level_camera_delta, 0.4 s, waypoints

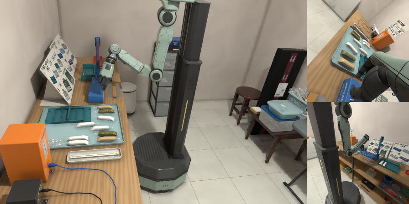R -269 719 1420, -24 97 5, -6 4 -100, 17, tips 20 31 149, 20 82 150, 8 52 89, -13 48 80. Base. Camera 836, 5 50 87, 100 -9 0

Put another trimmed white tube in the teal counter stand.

R511520357497499483499t500500499i500500500m500500500r500500500 B500500500
